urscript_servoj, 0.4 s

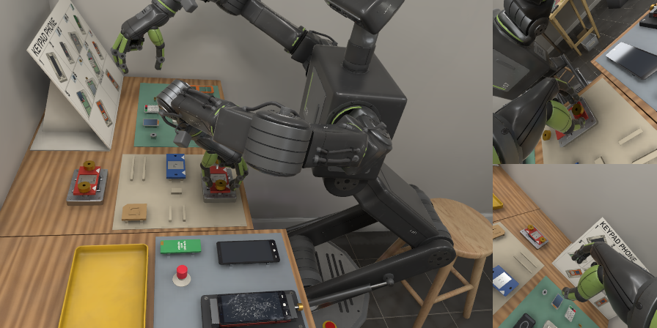R joints 115 19 -82 82 -95 82 -134, 531 -1 221, 0 0 -100, 94 35 0, 62, tips 15 8 124, 24 85 125, 7 85 125, -10 41 66, -21 39 60. L joints 121 41 -121 107 140 -96 -125, 326 201 45, 0 1 -100, 100 0 0, 38, tips 15 -20 125, 24 -73 125, 6 -73 125, -10 -40 66, -21 -39 59. Torso joints 235. Camera 374 932 656, -11 -79 -60, -99 4 12
servoj([2.0015, 0.3286, -1.4396, 1.4376, -1.6578, 1.4289, -2.3402]) # right
rq_move(89) # right
set_thumb([0.015, 0.008, 0.124]) # right
set_index([0.024, 0.085, 0.125]) # right
set_middle([0.007, 0.085, 0.125]) # right
set_ring([-0.010, 0.041, 0.066]) # right
set_little([-0.021, 0.039, 0.060]) # right
servoj([2.1055, 0.7134, -2.1046, 1.8736, 2.4452, -1.6820, -2.1740]) # left
rq_move(155) # left
set_thumb([0.015, -0.020, 0.125]) # left
set_index([0.024, -0.073, 0.125]) # left
set_middle([0.006, -0.073, 0.125]) # left
set_ring([-0.010, -0.040, 0.066]) # left
set_little([-0.021, -0.039, 0.059]) # left
set_torso([0.235])

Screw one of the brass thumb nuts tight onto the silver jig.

servoj([1.9998, 0.3298, -1.4405, 1.4402, -1.6595, 1.4275, -2.3388]) # right
rq_move(88) # right
set_middle([0.007, 0.086, 0.125]) # right
set_little([-0.021, 0.039, 0.059]) # right
servoj([2.1003, 0.9367, -2.0831, 1.9274, 2.4831, -1.4467, -1.6827]) # left
set_thumb([0.015, -0.020, 0.124]) # left
set_little([-0.021, -0.039, 0.060]) # left
set_torso([0.236])
